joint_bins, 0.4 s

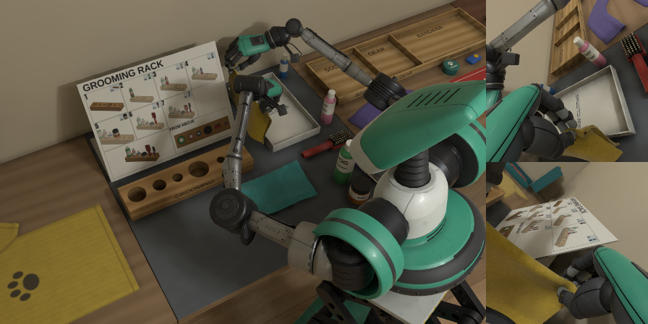R joints 81 28 -39 52 95 -61 -62, 750 -162 155, 37 30 -88, 40 80 44, 1, tips 18 45 121, 21 61 126, 4 60 124, -13 56 122, -28 58 109. L joints 88 14 -59 81 81 -73 -32, 563 -97 156, 19 -5 -98, -3 100 -6, 0, tips 13 -39 123, 22 -53 125, 4 -55 125, -13 -50 122, -28 -51 110. Torso joints 173. Base. Camera -115 798 1272, 41 -48 -77, -74 -67 3

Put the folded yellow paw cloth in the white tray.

116 132 131 133 129 133 122 0 128 128 128 128 128 128 128 128 128 128 128 128 128 128 128 120 126 123 129 121 136 128 0 128 128 128 128 128 128 128 128 128 128 128 128 128 128 128 128 128 128 128
